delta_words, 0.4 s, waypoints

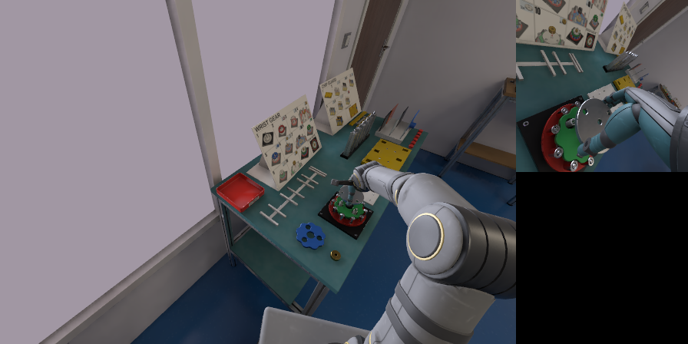R 333 560 484, 5 100 -2, 42 0 91, 78, tips 13 -5 104, 18 85 105, 3 86 105. Base. Camera 1483, 0 68 73, 100 0 0

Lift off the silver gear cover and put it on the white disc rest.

R left 170 up 12 near 5 cw 6 close 15t500516502i499489502m500495500
